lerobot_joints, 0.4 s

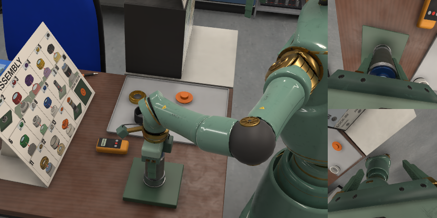R joints 125 44 -81 129 -106 121 -134, 380 -158 263, 0 0 -100, 0 -100 0, 110. L joints 54 106 -57 121 115 -82 64, 354 486 80, 0 0 -100, 37 -93 0, 52. Torso joints 195. Base. Camera -88 1172 1032, 39 -63 -67, -84 -55 3
{"right_j1.pos": 125.1, "right_j2.pos": 44.5, "right_j3.pos": -81.3, "right_j4.pos": 128.9, "right_j5.pos": -106.2, "right_j6.pos": 121.5, "right_j7.pos": -134.4, "right_grip.pos": 100, "left_j1.pos": 53.9, "left_j2.pos": 105.6, "left_j3.pos": -56.6, "left_j4.pos": 121.5, "left_j5.pos": 115.4, "left_j6.pos": -82.0, "left_j7.pos": 64.4, "left_grip.pos": 47, "t1.pos": 195.1, "forward.pos": 0.0, "left.pos": 0.0, "turn_left.pos": 0.0}

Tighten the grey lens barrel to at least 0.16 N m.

{"right_j1.pos": 125.1, "right_j2.pos": 44.5, "right_j3.pos": -81.3, "right_j4.pos": 128.9, "right_j5.pos": -106.2, "right_j6.pos": 121.5, "right_j7.pos": -134.4, "right_grip.pos": 100, "left_j1.pos": 53.9, "left_j2.pos": 105.5, "left_j3.pos": -56.7, "left_j4.pos": 121.6, "left_j5.pos": 115.1, "left_j6.pos": -82.0, "left_j7.pos": 63.0, "left_grip.pos": 44, "t1.pos": 195.2, "forward.pos": 0.1, "left.pos": 0.0, "turn_left.pos": 0.0}
